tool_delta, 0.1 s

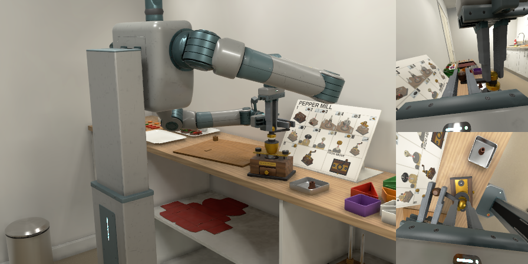R 283 407 1844, 0 100 -1, -65 -1 -76, 24. L 361 404 1873, 59 0 -80, -80 0 -59, 22. Base. Camera 607, -1 22 98, 100 3 0

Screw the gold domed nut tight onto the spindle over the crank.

R500499501501500500485 L500500500500500500487
